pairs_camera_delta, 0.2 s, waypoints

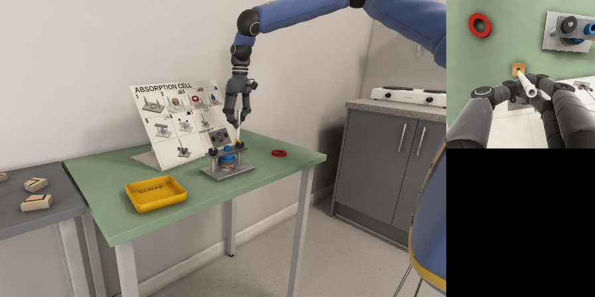R 54 -103 1023, -4 97 25, -77 12 -62, 0, tips 0 -5 173, 15 17 179, -15 -1 173. Base. Camera 359, 1 -94 -33

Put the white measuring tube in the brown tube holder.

position x=+4 y=-1 z=+4 rotation rx=-4.5 ry=+0.0 rz=+0.6 grip=+1 thumb thumb_x=+0 thumb_y=+26 thumb_z=-17 index index_x=+0 index_y=-30 index_z=-14 middle middle_x=+0 middle_y=-16 middle_z=-9 | base forward=+0 left=+0 turn_left=+0.0
